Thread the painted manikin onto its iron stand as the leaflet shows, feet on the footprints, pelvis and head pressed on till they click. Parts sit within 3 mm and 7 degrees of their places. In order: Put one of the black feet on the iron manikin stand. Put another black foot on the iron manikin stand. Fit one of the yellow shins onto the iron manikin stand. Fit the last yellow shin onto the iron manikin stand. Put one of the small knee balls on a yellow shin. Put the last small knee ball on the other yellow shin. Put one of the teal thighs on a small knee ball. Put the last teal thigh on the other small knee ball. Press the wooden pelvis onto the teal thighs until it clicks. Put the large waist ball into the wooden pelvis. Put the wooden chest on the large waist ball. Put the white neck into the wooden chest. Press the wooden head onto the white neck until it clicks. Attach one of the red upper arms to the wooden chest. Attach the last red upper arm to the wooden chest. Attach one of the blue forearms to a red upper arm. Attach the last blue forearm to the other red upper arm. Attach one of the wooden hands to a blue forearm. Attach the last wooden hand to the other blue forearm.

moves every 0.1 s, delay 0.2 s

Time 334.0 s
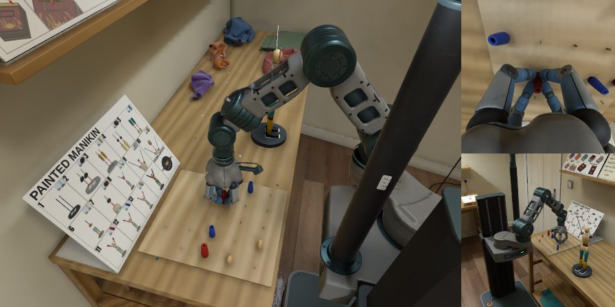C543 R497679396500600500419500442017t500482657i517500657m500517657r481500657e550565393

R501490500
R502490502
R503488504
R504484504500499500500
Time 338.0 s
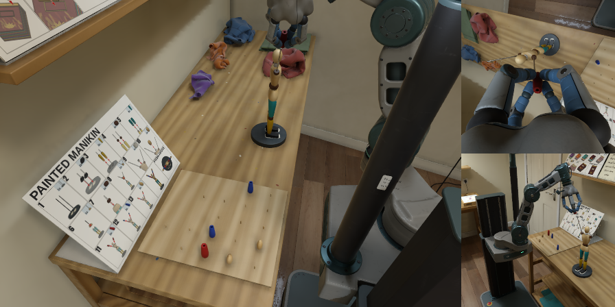C543 R537580453502591542426530440017t500482657i517500657m500518657r481500657e587551407

hold
hold
hold
R500501500e501504502
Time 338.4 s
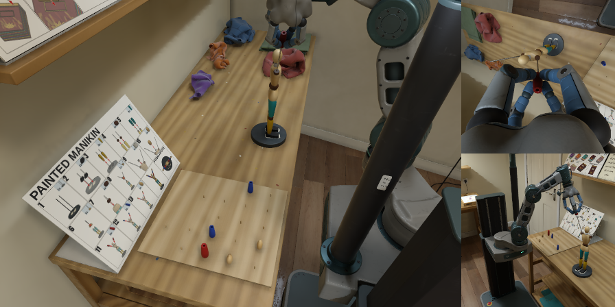C543 R537581455502589545426531441017t500482657i517500657m500518657r481500657e586551409

R500502501501500500500
R501503501
R500504501
R500504501500501499500e500504505
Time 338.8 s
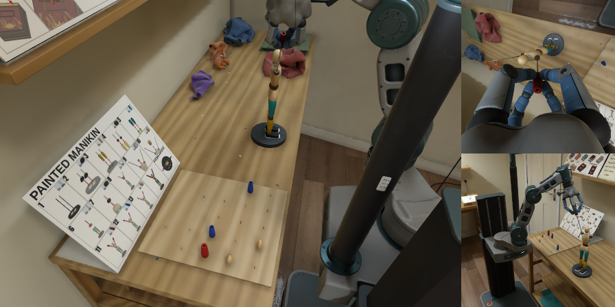C543 R537581455502589545426532441017t500482657i517500657m500518657r481500657e586553409

R500504502
R501503502500500500500
R500503501
R500505502
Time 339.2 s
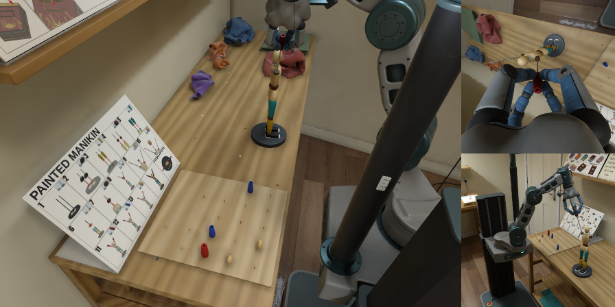C543 R537583455504589545425533442017t500482657i517500657m500518657r481500657e586554411

R501506503e501506505
R500506504
R501506503
R500505503
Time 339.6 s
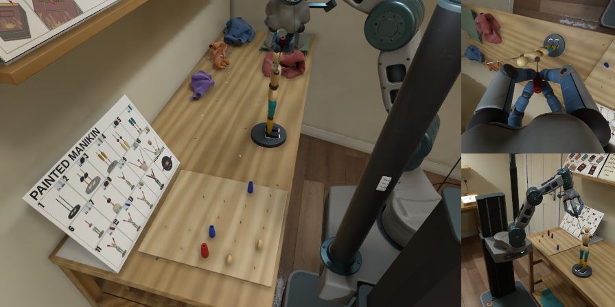C543 R537585456503589546426533442017t500482657i517500657m500518657r481500657e587555412

R501504502
Re502504503
R500501500
hold
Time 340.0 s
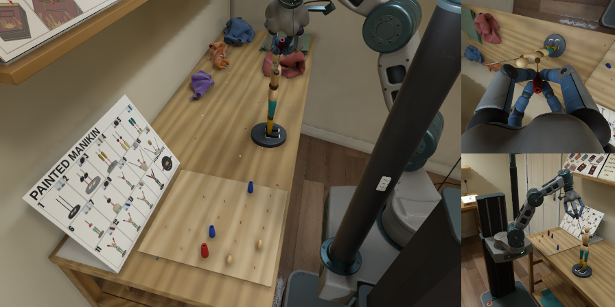C543 R537587458503589546426532442017t500482657i517500657m500518657r481500657e587556414

hold
hold
hold
Rt500501499i498500499m500498499r502500499
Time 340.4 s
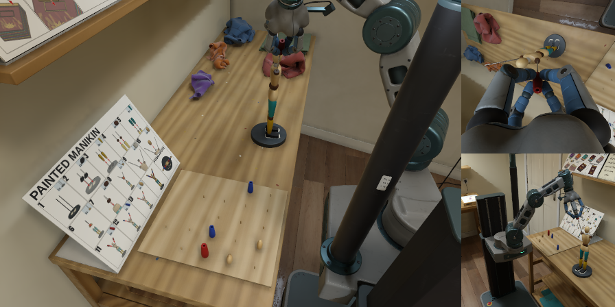C543 R537588458503589546426532442017t500482657i517500657m500518657r481500657e587557414

Rt500501500i499500500m500501500r499500500
Rt500498500i502500500m500502500r498500500
Rt500496500i504500500m500504500r496500500
Rt500492500i510500500m500508500r493500500
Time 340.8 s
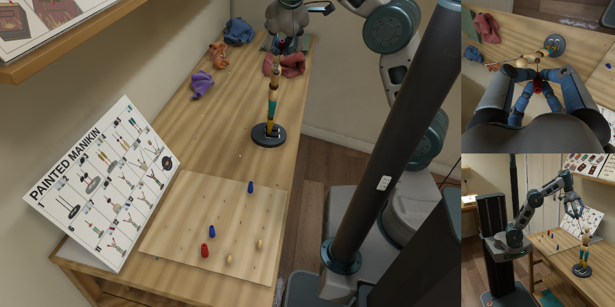C543 R537588458503589546426532442017t500482657i517500657m500518657r481500657e587557414

Ri508500500m500507500r494500500
hold
hold
hold
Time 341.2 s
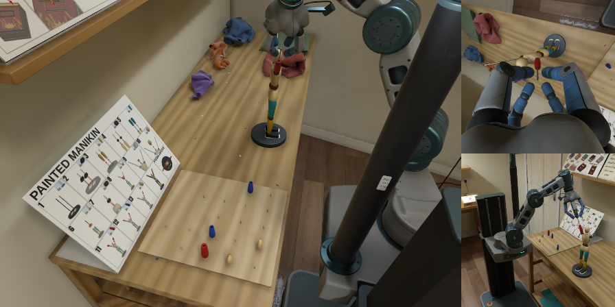C543 R537587458503589546426532442031t500475657i524500658m500524657r475500657e587557414

hold
R500497498
R500494497
R500490495499500501500
R500488494498500501500
